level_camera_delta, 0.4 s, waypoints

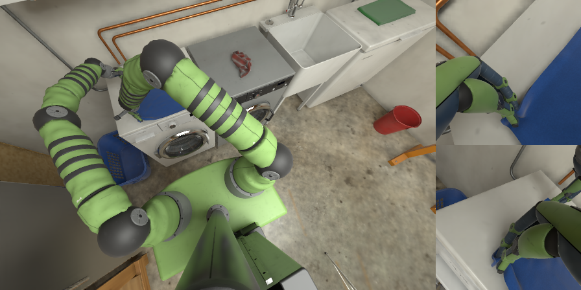R -456 733 450, 2 100 -2, -73 3 69, 1, tips 15 29 146, 23 46 145, 6 45 144. L -564 733 686, 0 100 -3, 5 -3 -100, 0, tips 14 -32 146, 24 -46 145, 7 -47 144. Camera 762, 0 93 36, 100 0 0

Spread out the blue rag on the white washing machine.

R483500505500500500499t501516499i497489495m500495497 L483500506500500500499t502484499i497510495m499506497
